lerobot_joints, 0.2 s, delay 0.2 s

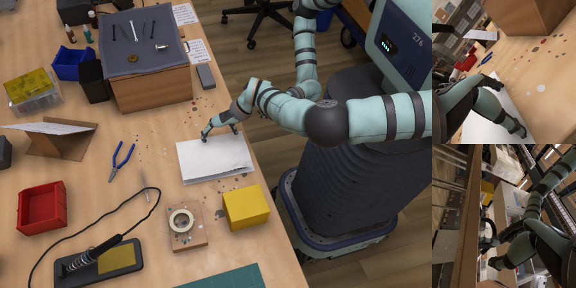R joints 13 48 -76 108 -82 -77 100, 353 -146 777, 98 -9 -20, 20 75 64, 47, tips 12 10 105, 18 69 105, 4 69 105. L joints 91 5 -104 71 65 -73 126, 501 -113 761, 2 0 -100, -100 7 -2, 81, tips 12 10 103, 18 -89 104, 3 -90 105. Torso joints 225. Camera 669 472 1602, -14 -55 -83, -96 27 -1
{"right_j1.pos": 13.4, "right_j2.pos": 47.9, "right_j3.pos": -75.7, "right_j4.pos": 107.9, "right_j5.pos": -82.1, "right_j6.pos": -77.3, "right_j7.pos": 100.1, "right_grip.pos": 58, "right_thumb_x.pos": 12.5, "right_thumb_y.pos": 9.8, "right_thumb_z.pos": 104.5, "right_index_x.pos": 17.8, "right_index_y.pos": 68.6, "right_index_z.pos": 105.2, "right_middle_x.pos": 3.9, "right_middle_y.pos": 69.4, "right_middle_z.pos": 105.2, "left_j1.pos": 91.3, "left_j2.pos": 5.1, "left_j3.pos": -104.4, "left_j4.pos": 71.3, "left_j5.pos": 64.9, "left_j6.pos": -72.6, "left_j7.pos": 125.6, "left_grip.pos": 100, "left_thumb_x.pos": 12.3, "left_thumb_y.pos": 10.1, "left_thumb_z.pos": 103.3, "left_index_x.pos": 17.8, "left_index_y.pos": -89.1, "left_index_z.pos": 104.2, "left_middle_x.pos": 2.9, "left_middle_y.pos": -90.0, "left_middle_z.pos": 105.2, "t1.pos": 225.1}

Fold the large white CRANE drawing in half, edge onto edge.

{"right_j1.pos": 9.4, "right_j2.pos": 45.3, "right_j3.pos": -71.6, "right_j4.pos": 98.3, "right_j5.pos": -88.3, "right_j6.pos": -89.6, "right_j7.pos": 128.1, "right_grip.pos": 58, "right_thumb_x.pos": 12.5, "right_thumb_y.pos": 9.9, "right_thumb_z.pos": 104.6, "right_index_x.pos": 17.6, "right_index_y.pos": 68.9, "right_index_z.pos": 104.7, "right_middle_x.pos": 3.8, "right_middle_y.pos": 70.0, "right_middle_z.pos": 105.2, "left_j1.pos": 90.7, "left_j2.pos": 4.8, "left_j3.pos": -104.6, "left_j4.pos": 70.4, "left_j5.pos": 64.7, "left_j6.pos": -71.9, "left_j7.pos": 125.1, "left_grip.pos": 100, "left_thumb_x.pos": 13.0, "left_thumb_y.pos": 10.9, "left_thumb_z.pos": 103.3, "left_index_x.pos": 17.8, "left_index_y.pos": -89.1, "left_index_z.pos": 104.3, "left_middle_x.pos": 3.2, "left_middle_y.pos": -89.9, "left_middle_z.pos": 106.0, "t1.pos": 224.7}
